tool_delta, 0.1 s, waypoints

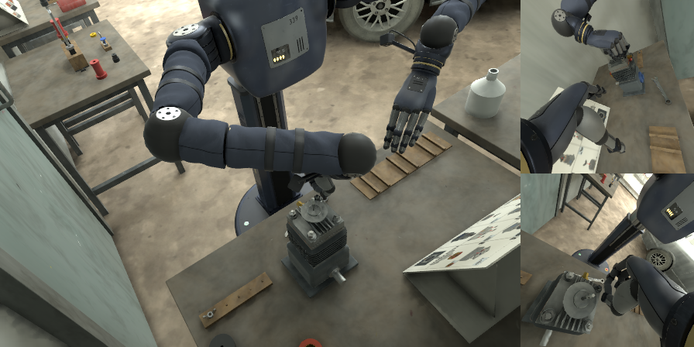R 22 673 536, 0 100 0, -42 0 91, 0, tips 18 43 106, 20 49 107, 7 44 68, -10 42 60, -22 40 54. L 215 647 667, -14 98 -13, 49 18 85, 96, tips 15 14 122, 21 -109 123, 4 -109 124, -13 -109 121, -28 -107 100. Base. Camera 894, -12 74 66, 99 16 0

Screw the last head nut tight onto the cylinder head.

R502499499500501477500t501508495i501493495m500500499r500500500l500500499 L500500500500500500500t500500500i500500500r500500500l500499500 B500500500
